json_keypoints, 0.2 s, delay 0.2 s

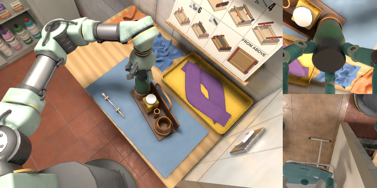R 381 -409 283, 0 0 -100, 0 100 0, 142, tips 0 -82 147, 71 41 147, -71 41 147. L 472 396 236, 0 0 -100, -95 33 0, 44, tips 0 28 146, 27 -15 146, -26 -15 146. Base. Camera 331 43 891, 14 38 -92, 93 -36 0
{"right": {"points": [381.5, -408.9, 403.4, 381.2, -489.9, 283.4, 381.3, -327.8, 283.5], "thumb": [0.0, -81.8, 146.7], "index": [70.8, 40.7, 146.7], "middle": [-70.7, 40.7, 146.7]}, "left": {"points": [471.6, 395.4, 355.7, 441.3, 406.2, 235.8, 501.9, 385.3, 235.7], "thumb": [0.0, 28.3, 145.6], "index": [27.2, -15.4, 146.0], "middle": [-26.4, -15.3, 146.1]}, "base": [0.0, 0.0, 0.000]}

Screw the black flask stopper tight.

{"right": {"points": [381.4, -409.4, 403.4, 381.0, -490.2, 283.2, 381.1, -328.1, 283.5]}, "left": {"points": [471.4, 394.6, 351.5, 450.9, 408.8, 231.6, 491.7, 381.1, 231.5], "thumb": [0.0, -0.2, 130.6], "index": [-11.0, 5.8, 120.0], "middle": [10.3, 6.3, 120.7]}, "base": [0.1, -0.1, 0.000]}
